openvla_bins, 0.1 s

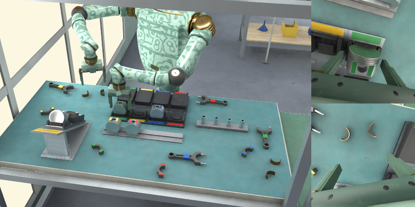R -343 -123 1970, 0 82 57, 97 -14 20, 110. L -188 15 1896, -1 82 57, -99 -10 13, 88. Base. Camera 1152, 1 -82 -57

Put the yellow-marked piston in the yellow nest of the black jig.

128 128 128 128 128 128 255 128 118 120 128 128 128 205 128 128 128
